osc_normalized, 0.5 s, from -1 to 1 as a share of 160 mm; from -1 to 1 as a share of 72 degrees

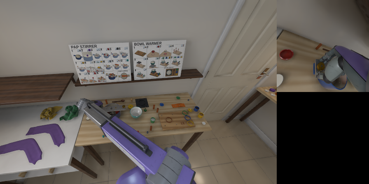R 733 208 107, 0 0 -100, 67 -74 0, 31, tips 14 24 122, 24 71 124, 6 70 123, -7 29 67, -17 31 59. Base. Camera 31 137 892, 66 -31 -69, -43 -90 0

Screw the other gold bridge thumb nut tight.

[0.002, 0.000, -0.001, -0.001, 0.001, 0.118, 0.33, -0.002, 0.010, 0.000, 0.000, -0.015, -0.002, 0.000, -0.007, 0.003, 0.001, 0.018, 0.049, -0.002, 0.013, 0.039, 0.000, 0.000, 0.000]
